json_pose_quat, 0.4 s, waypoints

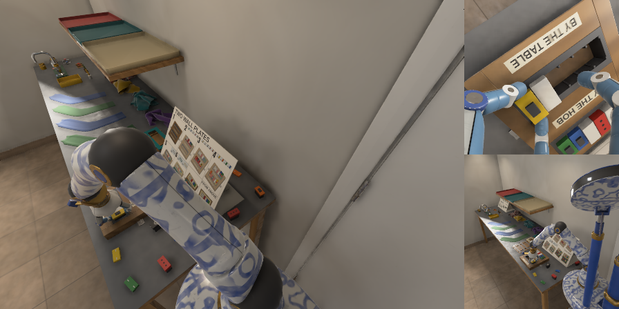R 583 191 56, 31 -4 -95, 45 -87 18, 64, tips 0 -29 146, 49 28 147, -30 17 147. Base. Head -39 45. Camera 4 100 743, 55 -44 -70, -63 -78 0
{"arm": {"position": [0.583, 0.191, 0.056], "rotation": [0.058, 0.957, 0.244, 0.149], "gripper": 0.064, "thumb": [0.000, -0.029, 0.146], "index": [0.049, 0.028, 0.147], "middle": [-0.030, 0.017, 0.147]}, "base": [0.000, 0.000, 0.000], "head": [-0.677, 0.782]}

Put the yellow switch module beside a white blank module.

{"arm": {"position": [0.583, 0.190, 0.054], "rotation": [0.058, 0.957, 0.243, 0.149], "gripper": 0.071, "thumb": [0.000, -0.035, 0.146], "index": [0.048, 0.028, 0.146], "middle": [-0.034, 0.020, 0.147]}, "base": [0.000, 0.000, 0.001]}
